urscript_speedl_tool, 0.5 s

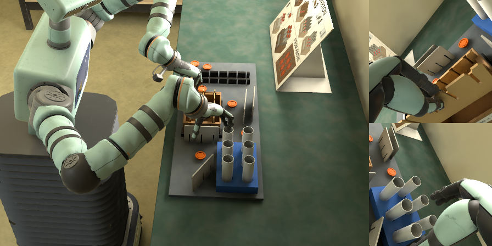R 55 931 967, 0 100 0, 89 0 45, 81, tips 13 -10 103, 18 89 104, 3 90 105. L 5 1003 1226, 4 99 10, -99 5 -9, 0, tips 12 -32 105, 20 -42 106, 5 -45 105. Base. Camera 1146, -1 68 73, 100 2 0

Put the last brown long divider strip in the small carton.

speedl(in_tool([0.000, 0.000, 0.000, 0.00, 0.00, 0.00]), a=5) # right
rq_move(0) # right
set_thumb([0.000, 0.000, 0.000]) # right
set_index([0.000, 0.000, 0.000]) # right
set_middle([0.000, 0.000, 0.000]) # right
speedl(in_tool([0.011, 0.001, 0.019, 0.00, 0.01, 0.00]), a=5) # left
rq_move(254) # left
set_thumb([0.000, 0.000, 0.000]) # left
set_index([0.000, 0.000, 0.000]) # left
set_middle([0.000, 0.000, 0.000]) # left
set_base([0.000, 0.000, 0.000])
